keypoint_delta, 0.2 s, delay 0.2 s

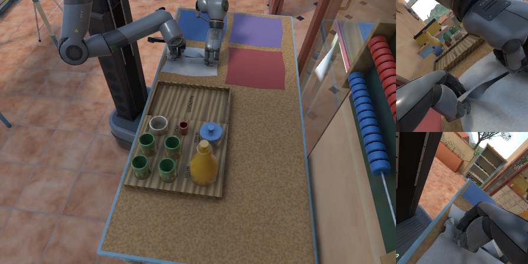R -95 820 1015, 0 100 2, 14 -2 99, 11, tips 21 34 123, 25 61 125, 6 62 124, -13 40 66. L 56 820 990, 0 100 0, 14 0 99, 21, tips 21 -32 122, 26 -70 125, 6 -70 124, -13 -41 67. Base. Camera 836, 0 81 59, 100 0 0

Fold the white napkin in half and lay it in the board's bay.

R500503500498501496500501504t499496502i500501500m500500500r500501500 L500503501500500493502500509t500500502i499509500m500508500r500500500 B500500500
